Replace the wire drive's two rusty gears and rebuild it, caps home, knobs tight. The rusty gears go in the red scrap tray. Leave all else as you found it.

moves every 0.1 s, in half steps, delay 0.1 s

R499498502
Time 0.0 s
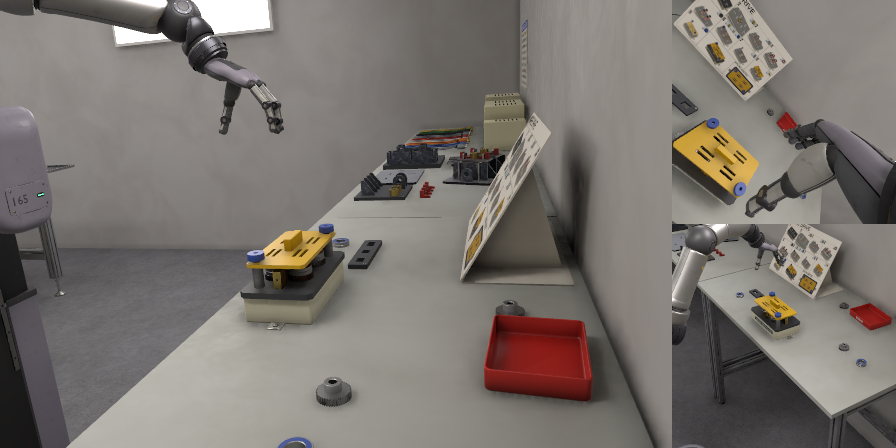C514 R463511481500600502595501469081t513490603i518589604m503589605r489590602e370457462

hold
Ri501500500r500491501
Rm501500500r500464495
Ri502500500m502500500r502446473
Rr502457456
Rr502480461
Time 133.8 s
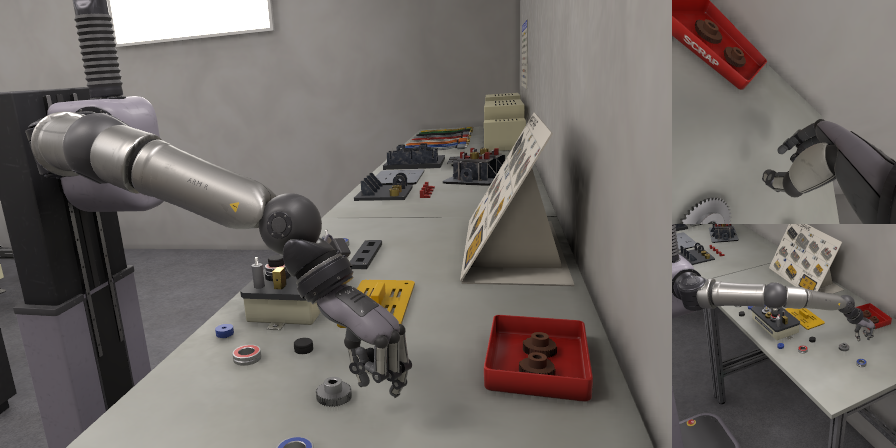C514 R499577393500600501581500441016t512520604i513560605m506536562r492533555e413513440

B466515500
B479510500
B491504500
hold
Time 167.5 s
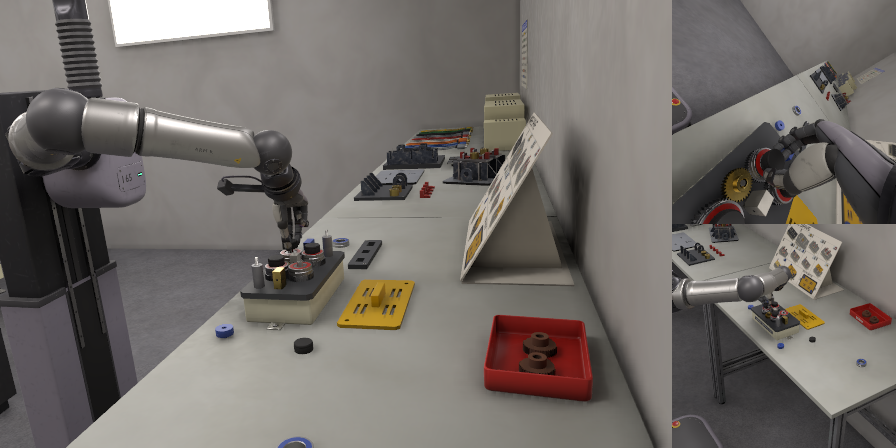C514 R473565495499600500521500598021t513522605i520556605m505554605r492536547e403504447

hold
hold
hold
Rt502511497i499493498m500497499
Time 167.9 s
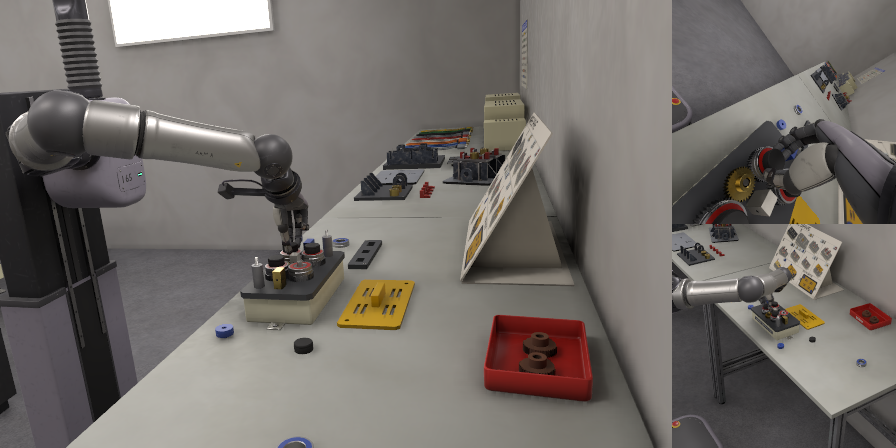C514 R473566495499600500521500598021t513522605i520556605m505554605r492536547e404504447

R501500503t501504499i500497499m500499499
R501498503t500499500i500501500m500501500
R499494502t500498500i500502500m500502500
R496482502t500497500i500503500m500503500
R496472502t500496500i500504500m500504500
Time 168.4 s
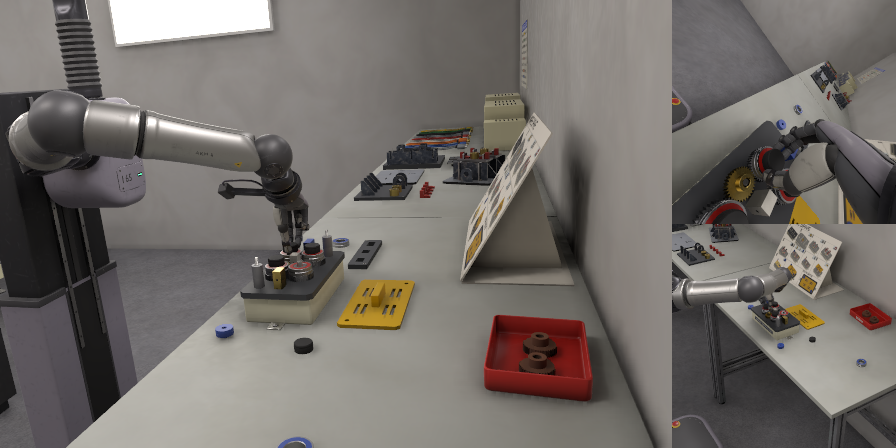C514 R473566494499600500521500598025t513520605i521558605m506556605r492536547e403504447

R496472502t500496500i500504500m500505500r500499503
Ri499503500r500499504
Rt500499500m500503501r500500505
Rr500499505
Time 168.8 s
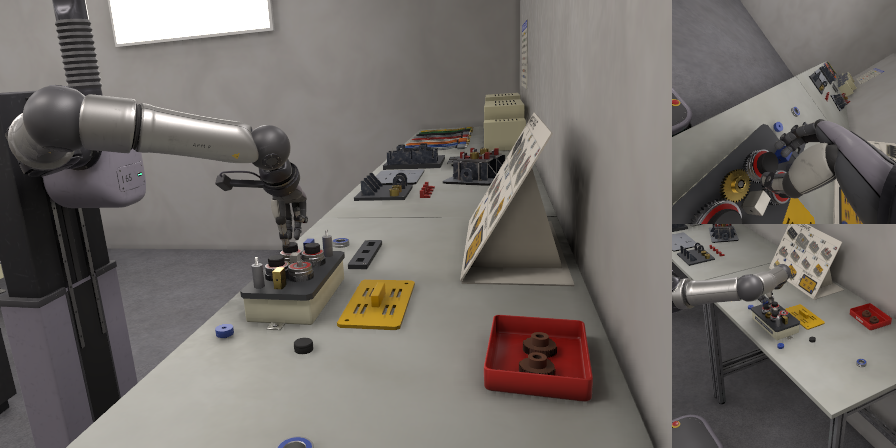C514 R473562495499600500521500598033t512516605i520562605m506561605r492535550e403502446

Rr500499504
Rr500499503
Rt500506500i500495500m500494500
hold
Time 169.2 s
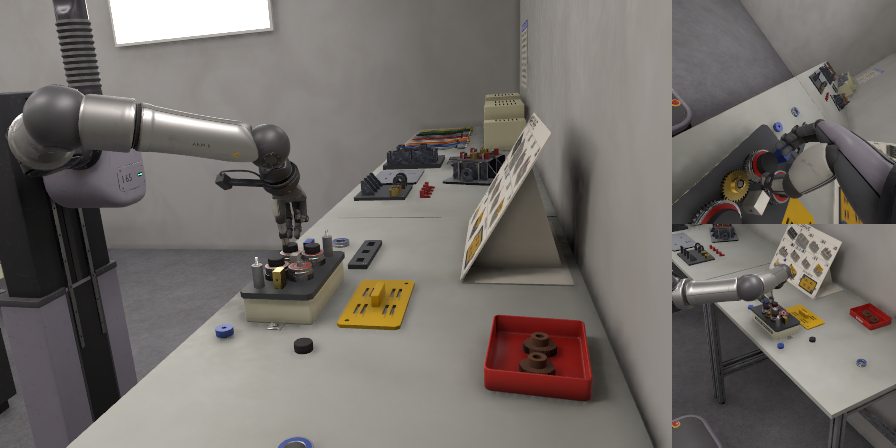C514 R473562494499600500521500598034t512516605i520562605m506562606r492534555e403502446

Ri500495500m500494500
R498500503t500505500i500495500m500494500
R498504503t500504500i500495500m500494500
R498512503t500504500i500495500m500494500
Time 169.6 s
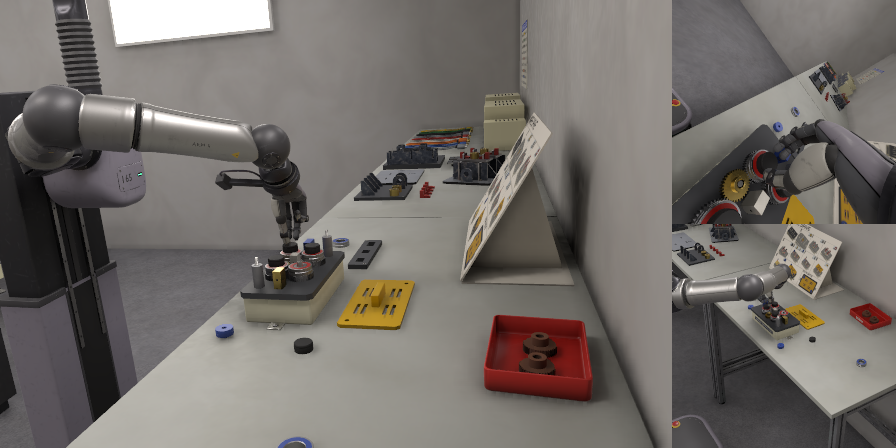C514 R472562495499600500521500598020t513523605i520555605m506554606r492534555e403502446

R497518501t500504500i500495500m500494500
R497520501t500505500i500495500
R496520499t500505500i500496500
Rt500502499i500499499m500498499
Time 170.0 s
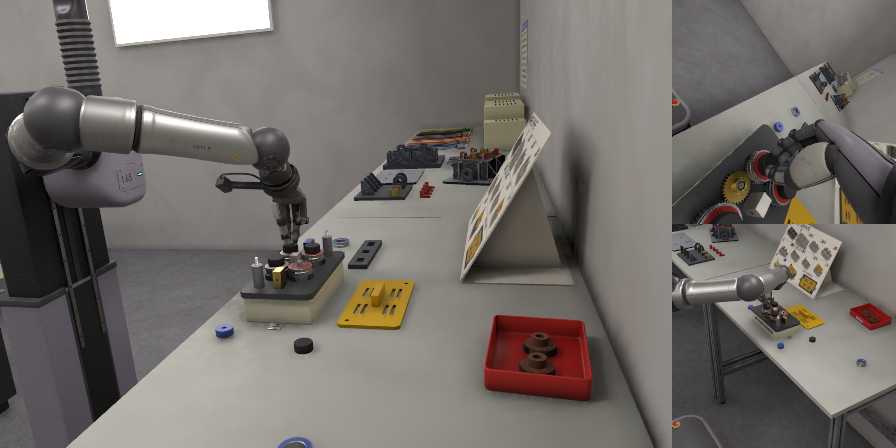C514 R472564495500600500521500598010t512526605i520550606m506549605r492534555e403503446

Rt501508498i500497499m500496499r500500499
Rr500500498
Rt501508498i499496499r500500497
R498518499
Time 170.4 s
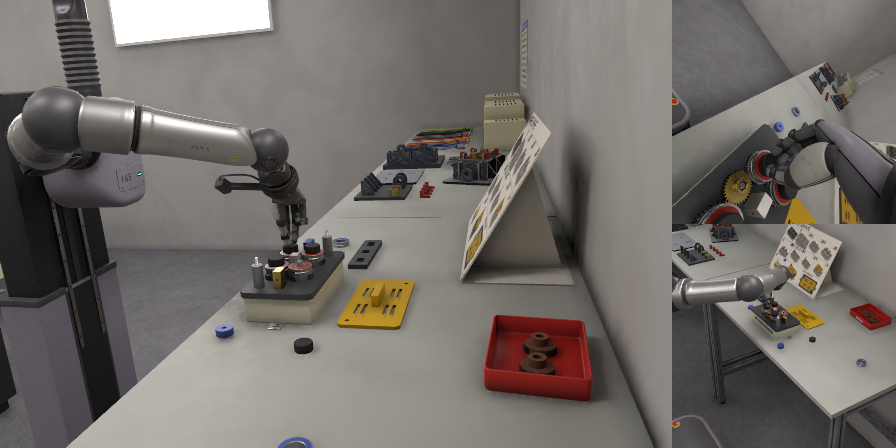C514 R472564495500600500521500598008t512527605i520550606m506545604r492534554e403503446

R500514500r500500498
R500494500t501502499i500500499m500505501r500501500
R502472497t501493500i500508500m500514502r500500502
R505458475499506502500t501487500i500513500m501519501r500500504
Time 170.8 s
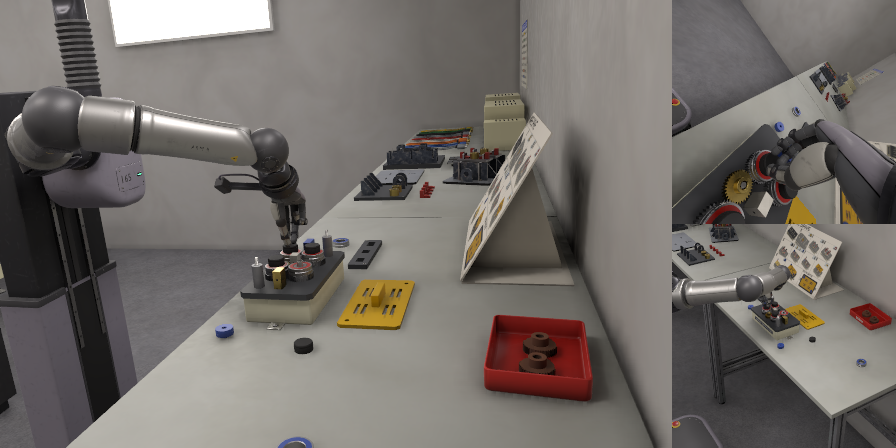C514 R472563494499600500521500598011t512528604i520552605m506550605r492534553e402502446

R509454448500512500500t500486500m500515500
R511474416500520500500i500507500
R512496392500524500500t500496500
R518512377500528500500
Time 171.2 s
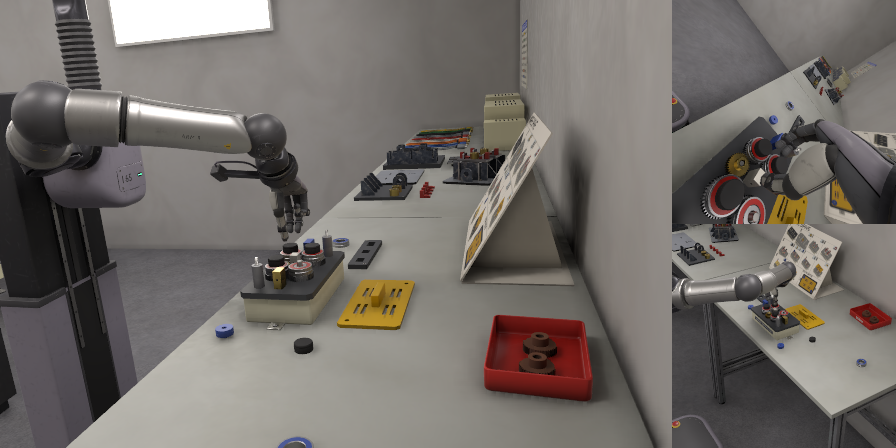C514 R474558483499600500529500596037t512514604i520564606m506564605r492534556e399501444

R520522374500530500500e483526486
R519526375498530499500e491530489
R518532377497530501500
R514538379497530501500
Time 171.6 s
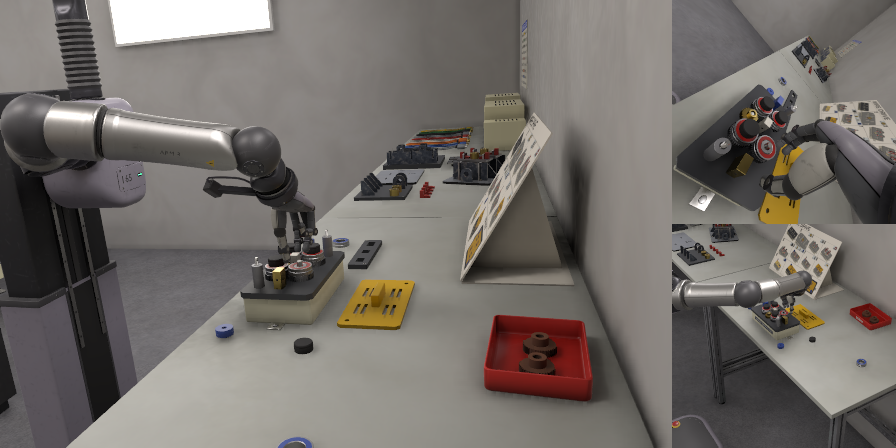C514 R478562461499600501545500589038t512514604i520564606m506564605r492534556e397506442

R512546385500530500500
R511560391500530500500
R509570400498530499500
R507576422497526501500
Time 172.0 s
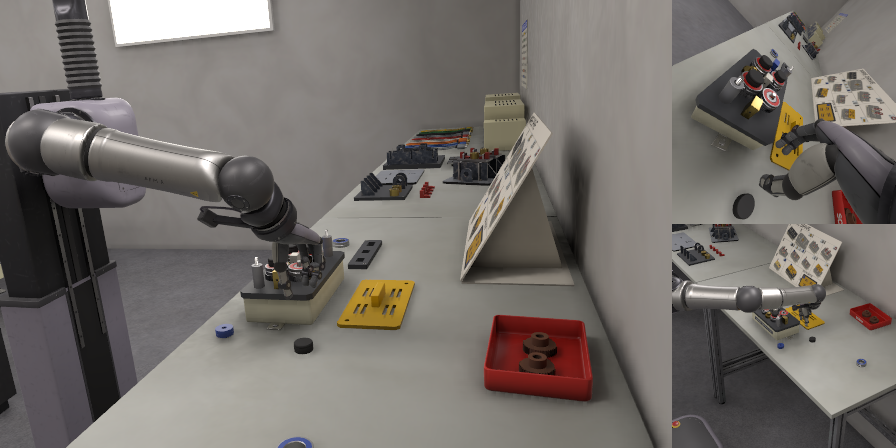C514 R480571442499600501560500580038t512514604i520564606m506564605r492534556e399512443

R505570450498520499500
R501548477498512499500
R501524491
hold
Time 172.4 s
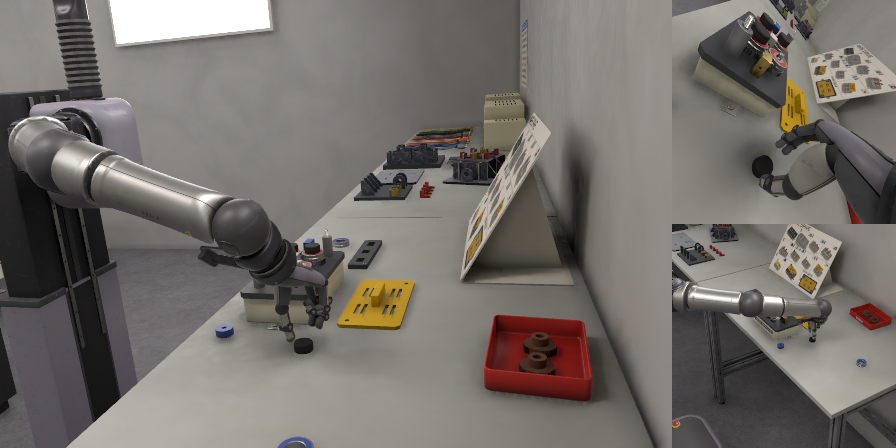C514 R481581435499600501567500574038t512514604i520564606m506564605r492534556e401517444

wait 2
R498498503
hold
R496498502
R494500501
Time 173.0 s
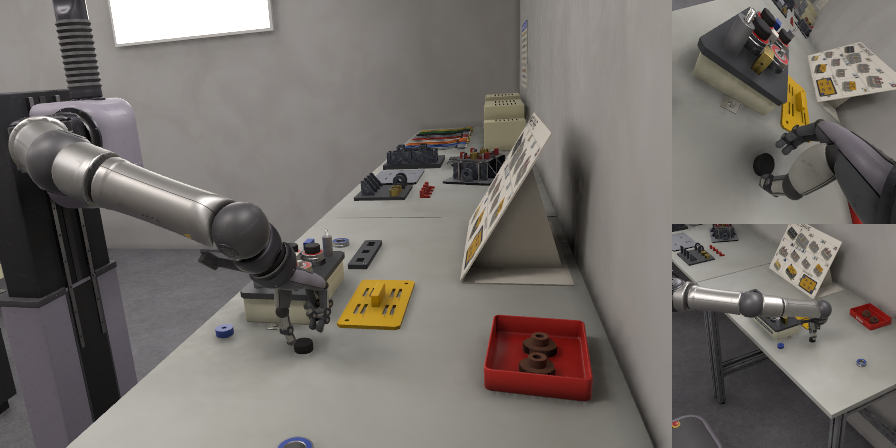C514 R480581435499600501567500574038t512514604i520564606m506564605r492534556e401517444

R494508501
R494516501
R496522502
R499522502
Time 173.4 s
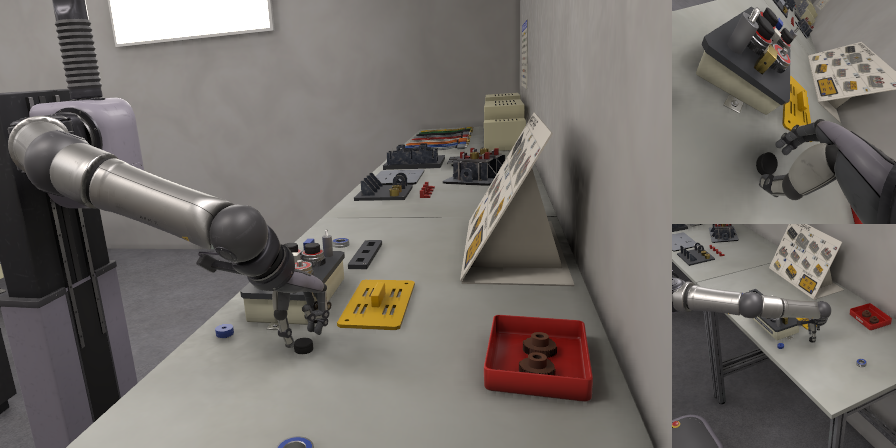C514 R480583435499600501567500574038t512514604i520564606m506564605r492534556e401518444

R501516503
hold
hold
hold
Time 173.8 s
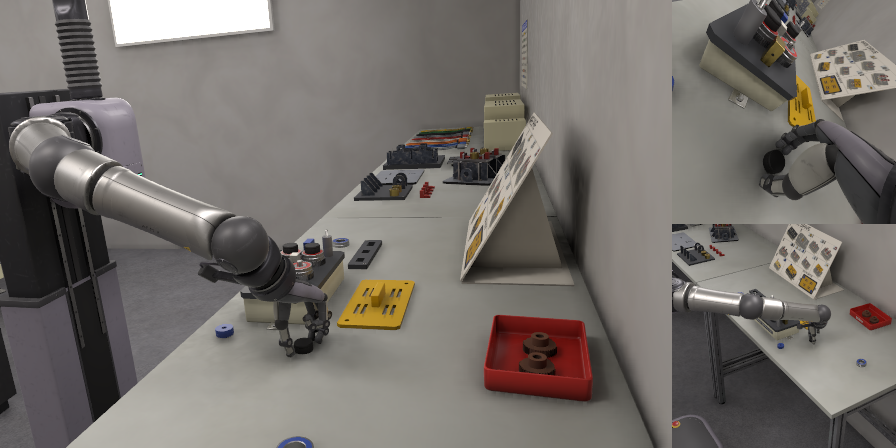C514 R480586435499600501567500574038t512514604i520564606m506564605r492534556e402519445

hold
hold
hold
R498496503
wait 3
R499498502t500505500i500495500m500496500
Rt500506500i500494500
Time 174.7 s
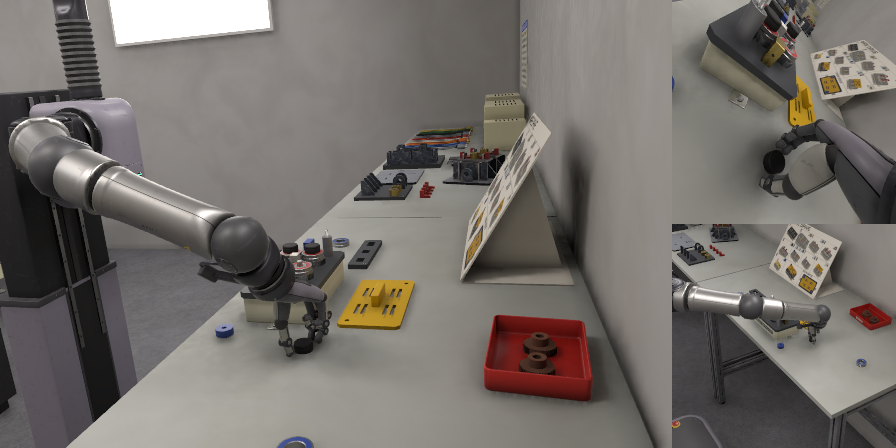C514 R480586435499600500567500574038t512514604i520564606m506564605r492534556e402519445

Ri500494500m500495500
Rt500504500i500494500m500495500
Rt500504500i500494500m500496500
Rt500504500i500494500m500495500
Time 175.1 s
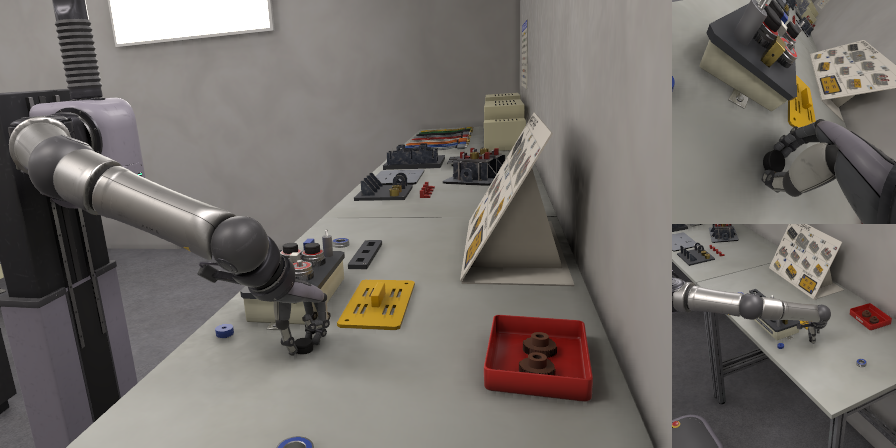C514 R480586435499600501567500574025t512520604i520557606m506558605r492534556e402519445

Rt500499500i500499499m500495500
Rt500501500i500498499m499500500
R498494503t501507499i499495499m500499500r500500499
R499468509t501513498i499493499m500498499r500500497
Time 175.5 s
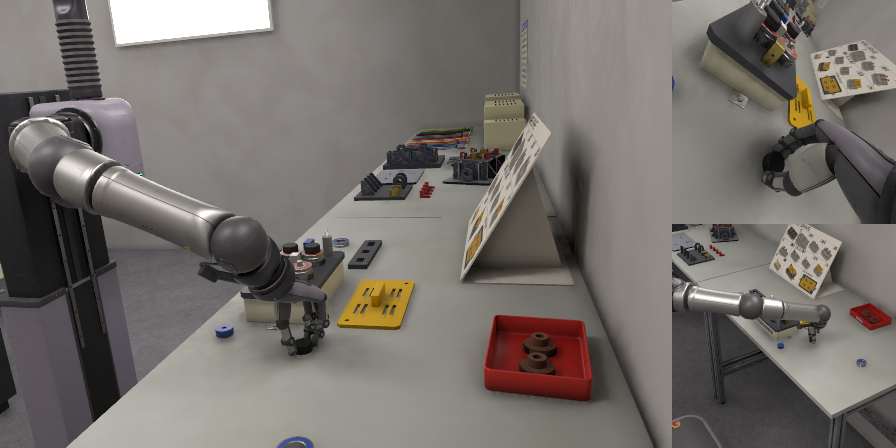C514 R480586435499600501567500574024t512518605i520555605m505555605r492534556e402519445

R499436519t502515496i499492498m500495498
R498410542t501512497i499493498
R496400567t501509498i499494498m500496498r500500498e457442481
R493408592r500500498
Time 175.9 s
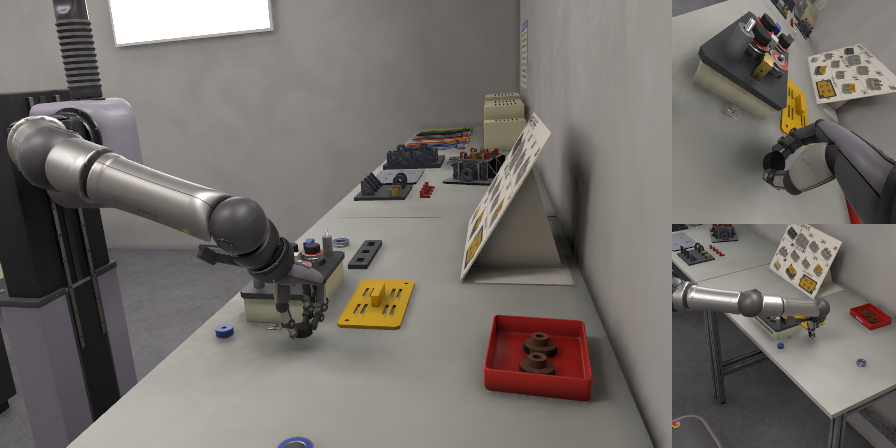C514 R480576439499600500567500574021t512521604i521554606m505556605r492534553e397511442

R491420610t502511497i499493498m500496498r500500498
R491436620t502513497m499495498r500500498
R490446626r500500498
R492466623502498501500r500500498
